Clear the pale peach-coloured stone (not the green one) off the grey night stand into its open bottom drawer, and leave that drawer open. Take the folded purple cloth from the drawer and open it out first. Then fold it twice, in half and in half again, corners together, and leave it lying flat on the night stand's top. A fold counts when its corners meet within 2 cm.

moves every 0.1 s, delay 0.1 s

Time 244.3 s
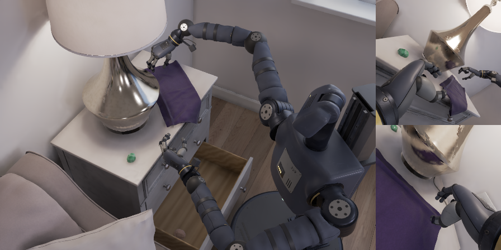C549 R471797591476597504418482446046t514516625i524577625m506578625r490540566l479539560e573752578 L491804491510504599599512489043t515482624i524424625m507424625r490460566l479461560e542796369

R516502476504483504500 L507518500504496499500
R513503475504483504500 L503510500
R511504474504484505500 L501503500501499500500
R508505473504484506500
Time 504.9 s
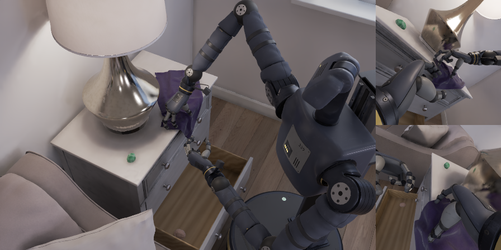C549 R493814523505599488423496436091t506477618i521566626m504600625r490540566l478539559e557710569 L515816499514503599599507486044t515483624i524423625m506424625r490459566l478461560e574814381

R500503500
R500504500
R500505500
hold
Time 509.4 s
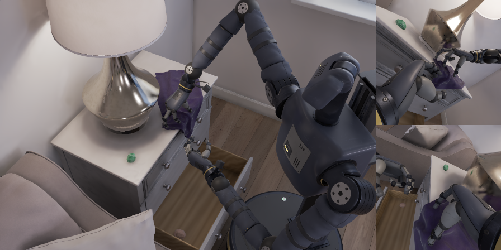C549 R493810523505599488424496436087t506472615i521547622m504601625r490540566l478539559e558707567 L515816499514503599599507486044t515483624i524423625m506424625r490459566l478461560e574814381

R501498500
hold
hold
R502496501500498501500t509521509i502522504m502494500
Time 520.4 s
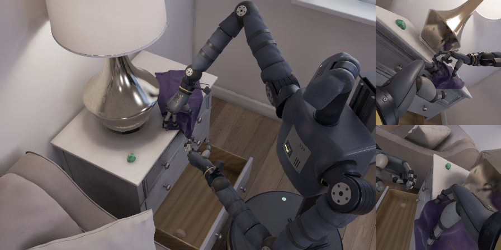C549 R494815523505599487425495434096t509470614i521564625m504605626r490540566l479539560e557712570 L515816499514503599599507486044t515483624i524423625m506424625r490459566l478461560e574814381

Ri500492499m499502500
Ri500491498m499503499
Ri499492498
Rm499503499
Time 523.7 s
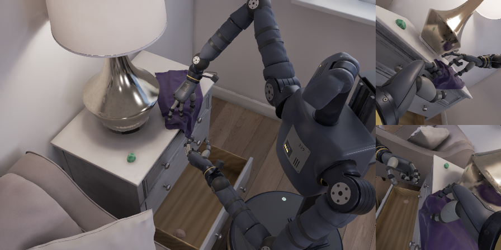C549 R502807532506599488425497434069t516526626i521583628m504635615r490540566l479539560e568704569 L515816499514503599599507486044t515483624i524423625m506424625r490459566l478461560e574814381

Ri501514498m500504498
Ri501514497m500504498
R500500500500499500500i501514496 L500501499
R499499499501495503500i501514495m500502499 L502506497
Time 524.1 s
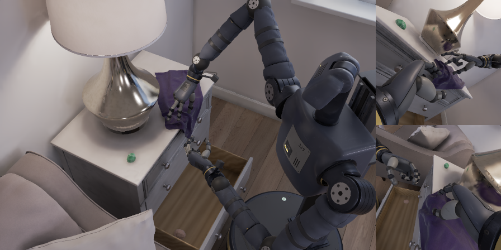C549 R502807532506599488425497433069t517537625i522601625m504641613r490540566l479539560e568704569 L515816499514503599599507486044t515483624i524423625m506424625r490459566l478461560e574814381

R497498498502490505500i501513495 L503511495
R496497498502486507500i501512495 L504514494
R495498498503484508500i501510495 L504515493
R495498497503483508500 L504515493
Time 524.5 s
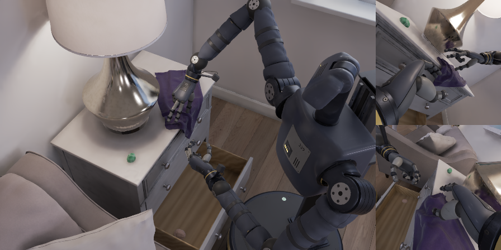C549 R500806532500600491438493422078t517538625i523618619m504642612r490540566l479539560e569706571 L516821497514503599599507486044t515483624i524423625m506424625r490459566l478461560e575814380

R495497497503483508500i500505497 L504515493
R495497497503484508500i500506496 L504514493
R495497497503484508500i500506496 L504511494
R495498498503484508500i500505496 L502507497
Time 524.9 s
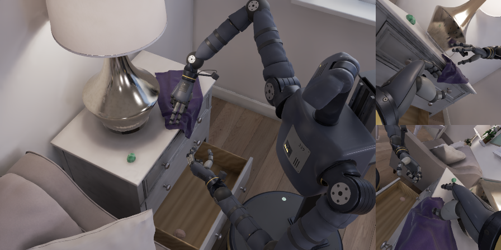C549 R497805530489599495461491408082t517538625i524626614m504642612r490540566l479539560e568709572 L518827494514503599599507486044t515483624i524423625m506424625r490459566l478461560e576814377

R496498498503484508500i500504497
R496498498502484507500
R495499497502484507500i501504497
R494500496501485506500i501501499
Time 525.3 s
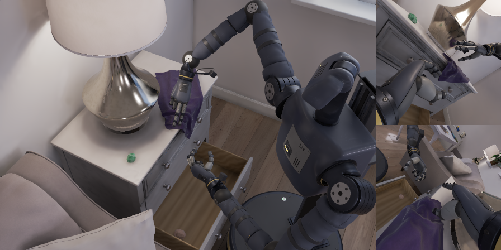C549 R495804530479598495486492401084t517538625i524630611m504642612r490540566l479539560e567713574 L518829494514503599599507486044t515483624i524423625m506424625r490459566l478461560e576814377

R494502496501486505500
R494503495500487505500
R494504495499488504500
R494504495499489503500
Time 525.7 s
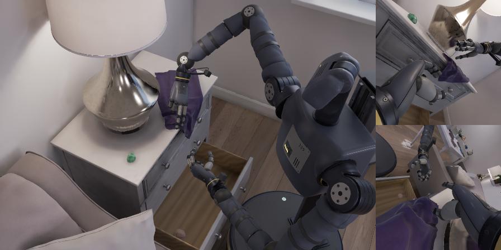C549 R492805527472596490508492401084t517538625i525631610m504642612r490540566l479539560e565719576 L518828494514503599599507486044t515483624i524423625m506424625r490459566l478461560e576814377

R495504495499489503500
R494504495499489504500
R494504495499489504500
R494504494499488503500
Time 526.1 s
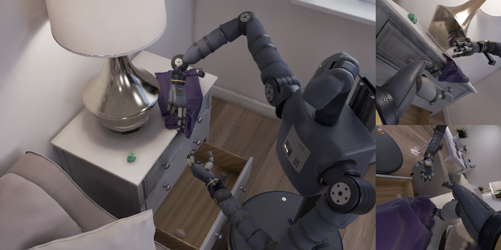C549 R489807525469594484526492404084t517538625i525631610m504642612r490540566l479539560e562728577 L518828494514503599599507486044t515483624i524423625m506424625r490459566l478461560e576814377

R494504495499489503500
R495504495499490503500
R496503496499491503500
hold
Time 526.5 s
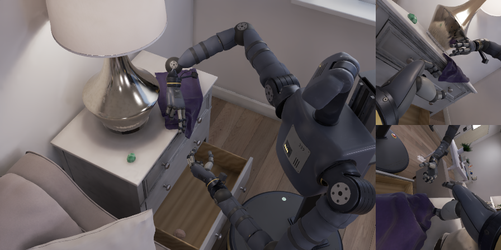C549 R487809522468592477542492410084t517538625i525631610m504642612r490540566l479539560e559741578 L518828494514503599599507486044t515483624i524423625m506424625r490459566l478461560e576814377

R499500500
hold
hold
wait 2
R499503498
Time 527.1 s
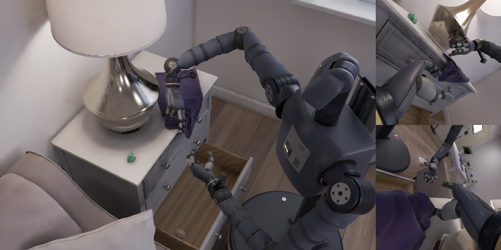C549 R486809522468592476544492410084t517538625i525631610m504642612r490540566l479539560e559746578 L518828494514503599599507486044t515483624i524423625m506424625r490459566l478461560e576814377

R498507497
R498508498
R499508499
R500507500
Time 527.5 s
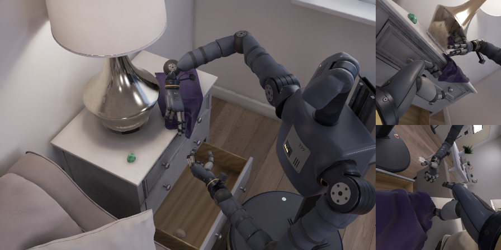C549 R486812522468592476544492410084t517538625i525631610m504642612r490540566l479539560e559751578 L518828494514503599599507486044t515483624i524423625m506424625r490459566l478461560e576814377

R500505500
hold
hold
hold
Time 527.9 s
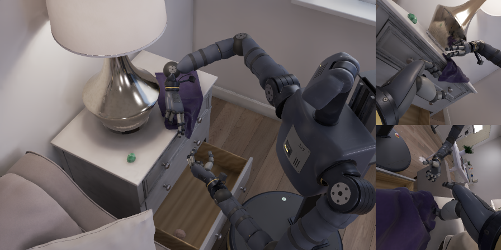C549 R486814522468592476544492410084t517538625i525631610m504642612r490540566l479539560e559754578 L518828494514503599599507486044t515483624i524423625m506424625r490459566l478461560e576814377

R501501500
R501503500
R501504500
R501505500t501500500
Rt502499500
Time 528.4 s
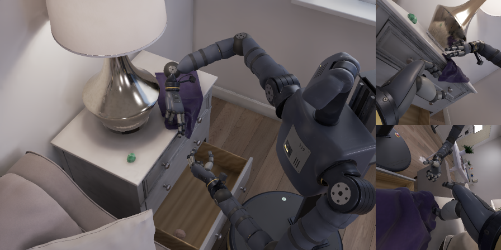C549 R486814522468592476544492410084t517538625i525631610m504642612r490540566l479539560e559753578 L518828494514503599599507486044t515483624i524423625m506424625r490459566l478461560e576814377

Rt504498500
R500504499499500499500t505498500
Rt506497501 L500500500
Rt507497501
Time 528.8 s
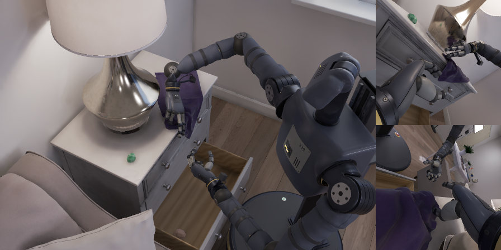C549 R486814522468592476544492410084t517538624i525631610m504642612r490540566l479539560e559753578 L518828494514503599599507486044t515483624i524423625m506424625r490459566l478461560e576814377

Rt508498501
Rt509498501
R501505499t510498501
R503505497
R504506496t509499501
